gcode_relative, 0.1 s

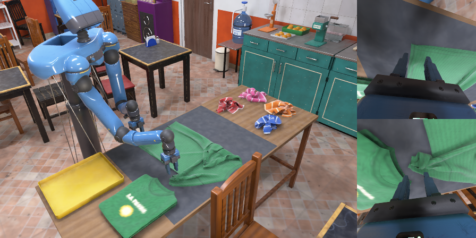R 613 -393 903, 9 -8 -99, 74 67 1, 38. L 329 -92 887, 14 -8 -99, 58 82 1, 44. Base. Camera 875 -1457 1981, -16 81 -56, 98 17 -3

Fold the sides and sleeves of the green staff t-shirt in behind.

T1 G91 G1 X4.5 Y-2.4 Z-3.4 A0.2 B0.0 C3.6 S38.4
T2 G91 G1 X0.4 Y-1.5 Z-2.5 A0.3 B0.1 C0.2 S43.8
